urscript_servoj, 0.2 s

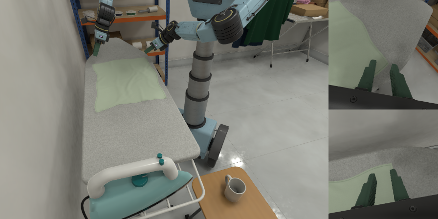R joints 57 83 -86 116 -135 64 93, 374 -479 957, 31 -30 -90, -69 -72 0, 27. L joints 65 -11 -116 99 20 -36 -124, 182 -270 942, 1 -77 -64, -100 -2 1, 28. Torso joints 409. Camera 1042 282 1379, -67 -35 -65, -47 88 1
servoj([0.9983, 1.4539, -1.5079, 2.0329, -2.3621, 1.1241, 1.6160]) # right
rq_move(192) # right
servoj([1.1286, -0.1908, -2.0211, 1.7269, 0.3574, -0.6351, -2.1702]) # left
rq_move(190) # left
set_torso([0.409])

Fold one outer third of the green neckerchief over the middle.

servoj([0.9938, 1.4471, -1.5110, 2.0168, -2.3647, 1.1131, 1.6137]) # right
servoj([1.0331, -0.1626, -1.9479, 1.7039, 0.4044, -0.6628, -2.3343]) # left
set_torso([0.408])
